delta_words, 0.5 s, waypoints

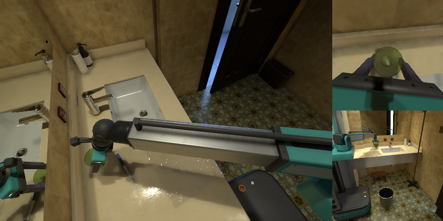R -308 683 235, -41 91 -5, -12 0 99, 84. Camera 1523, 0 80 60, 100 0 0

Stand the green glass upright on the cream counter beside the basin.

R down 1 tipaway 0 open 24
